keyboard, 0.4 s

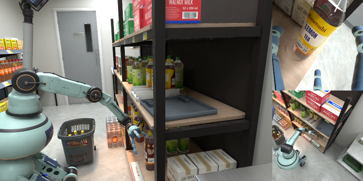R 21 609 1044, 49 32 -81, -85 -1 -52, 142, tips 0 -82 147, 71 41 147, -71 41 147. Base. Camera 1204, -1 24 97, 100 4 0

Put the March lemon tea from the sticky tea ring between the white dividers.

> d2 f2 s1 k1 e1
